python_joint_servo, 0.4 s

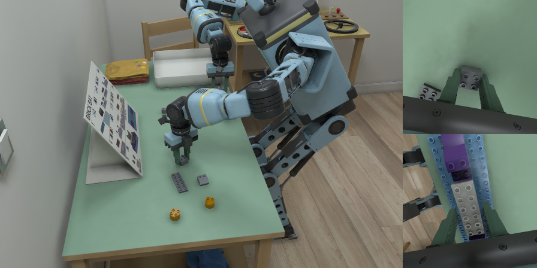R joints 138 14 -109 130 93 -68 22, 308 -28 77, 0 1 -100, 100 2 0, 42. L joints 133 59 -121 102 -88 68 -17, 506 357 17, 1 0 -100, -85 -52 -1, 30. Torso joints 342. Base. Camera 559 1457 893, -9 -81 -57, -99 12 -1
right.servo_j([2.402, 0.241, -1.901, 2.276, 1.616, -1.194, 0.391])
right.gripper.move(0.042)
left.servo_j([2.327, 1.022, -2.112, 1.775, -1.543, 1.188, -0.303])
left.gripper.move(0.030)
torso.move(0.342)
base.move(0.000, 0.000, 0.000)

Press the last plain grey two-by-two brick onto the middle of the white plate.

right.servo_j([2.414, 0.248, -1.883, 2.277, 1.644, -1.203, 0.381])
right.gripper.move(0.049)
left.servo_j([2.341, 1.020, -2.122, 1.778, -1.533, 1.191, -0.304])
left.gripper.move(0.000)
torso.move(0.346)
